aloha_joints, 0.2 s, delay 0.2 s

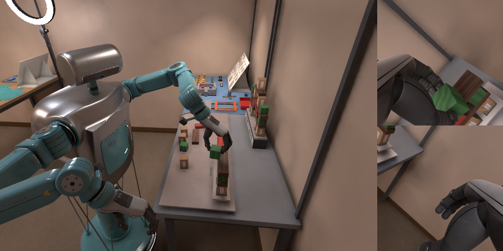R joints 113 90 -87 125 83 -68 25, 454 -371 203, 1 0 -100, 98 20 1, 53, tips 15 13 124, 21 81 125, 4 81 125. L joints 121 8 -100 79 76 -75 72, 604 -11 229, -1 0 -100, -100 3 1, 35, tips 15 -22 124, 21 -72 125, 4 -72 125. Torso joints 231. Base. Camera 698 -674 729, -25 82 -51, 96 28 -3
[2.114, 0.147, -1.739, 1.384, 1.325, -1.301, 1.264, 0.37, 0.015, -0.022, 0.124, 0.021, -0.072, 0.125, 0.004, -0.072, 0.125, 1.975, 1.574, -1.526, 2.183, 1.447, -1.183, 0.443, 0.55, 0.015, 0.013, 0.124, 0.021, 0.081, 0.125, 0.004, 0.081, 0.125, 0.231, 0.000, 0.000, 0.000]

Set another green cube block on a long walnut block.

[2.072, -0.074, -1.726, 1.016, 1.310, -1.379, 1.275, 0.21, 0.016, -0.037, 0.121, 0.020, -0.062, 0.123, 0.004, -0.067, 0.123, 1.981, 1.575, -1.520, 2.183, 1.454, -1.189, 0.442, 0.55, 0.015, 0.013, 0.124, 0.021, 0.080, 0.125, 0.005, 0.080, 0.125, 0.229, 0.000, 0.000, 0.000]
